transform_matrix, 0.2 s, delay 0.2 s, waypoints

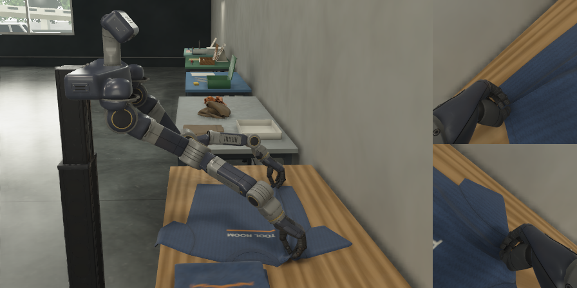R 640 -345 818, -1 0 -100, 99 -10 -1, 0, tips 17 45 121, 21 60 125, 4 59 124, -12 55 122, -28 57 109. L 703 250 818, -1 0 -100, -99 10 1, 0, tips 17 -44 122, 22 -60 125, 4 -59 124, -12 -55 122, -28 -57 109. Base. Camera 298 -1649 1572, 7 96 -28, 100 -7 1
right matrix: 0.105 0.994 -0.012 0.640 0.994 -0.105 0.000 -0.345 -0.001 -0.012 -1.000 0.818; gripper: 0.000; thumb: 0.017 0.045 0.121; index: 0.021 0.060 0.125; middle: 0.004 0.059 0.124; ring: -0.012 0.055 0.122; little: -0.028 0.057 0.109
left matrix: -0.101 -0.995 -0.011 0.703 -0.995 0.101 -0.004 0.250 0.005 0.010 -1.000 0.818; gripper: 0.000; thumb: 0.017 -0.044 0.122; index: 0.022 -0.060 0.125; middle: 0.004 -0.059 0.124; ring: -0.012 -0.055 0.122; little: -0.028 -0.057 0.109
base: 0.000 0.000 0.000

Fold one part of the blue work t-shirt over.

right matrix: 0.103 0.995 -0.001 0.642 0.995 -0.103 -0.001 -0.340 -0.001 -0.001 -1.000 0.859; thumb: 0.018 0.064 0.112; index: 0.020 0.044 0.119; middle: 0.004 0.053 0.121
left matrix: -0.101 -0.995 0.004 0.703 -0.995 0.101 -0.002 0.258 0.002 -0.004 -1.000 0.859; thumb: 0.019 -0.065 0.112; index: 0.020 -0.043 0.119; middle: 0.004 -0.052 0.121; ring: -0.012 -0.054 0.122
